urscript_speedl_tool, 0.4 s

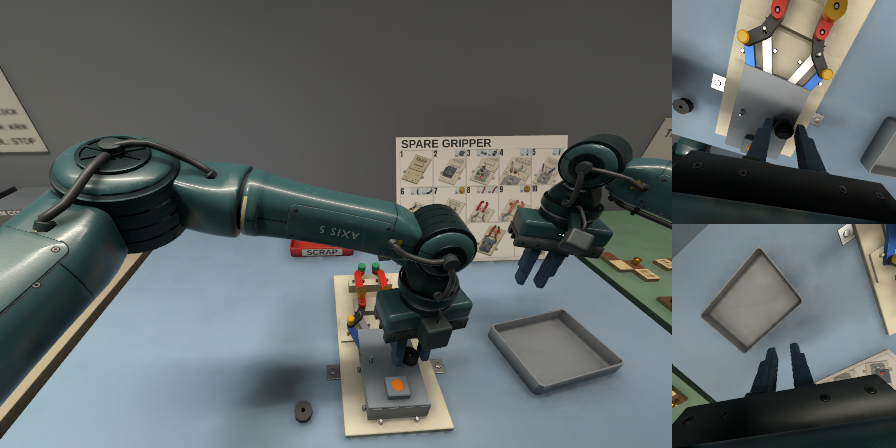R 336 333 343, 0 100 0, -96 0 27, 19. L 111 382 235, 0 100 -1, 98 0 21, 31. Base. Camera 444, 0 54 84, 100 0 0

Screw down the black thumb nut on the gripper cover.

speedl(in_tool([0.000, 0.000, 0.000, 0.00, 0.00, 0.00]), a=5) # right
rq_move(212) # right
speedl(in_tool([0.000, 0.000, 0.000, 0.00, 0.00, -0.02]), a=5) # left
rq_move(255) # left
set_base([0.000, 0.000, 0.000])
